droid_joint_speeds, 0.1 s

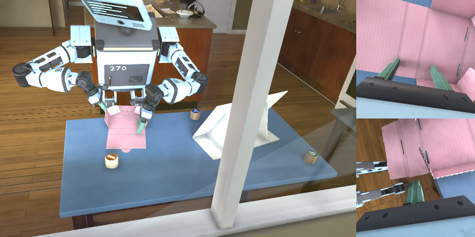R joints 89 62 -73 142 77 -65 -6, 332 -139 19, 1 49 -87, 99 -13 -7, 0. L joints 102 23 -75 93 83 -80 -33, 517 16 16, -5 -34 -94, -99 15 0, 80. Torso joints 331. Base. Camera 1790 -167 882, -81 25 -53, 24 97 8

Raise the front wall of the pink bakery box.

[-0.30, 0.12, -0.10, -0.04, -0.40, 0.38, -0.16, 1.00, 0.00, 0.00, 0.00, 0.00, 0.00, 0.00, 0.00, 0.27, 0.000, 0.000, 0.000, 0.00]
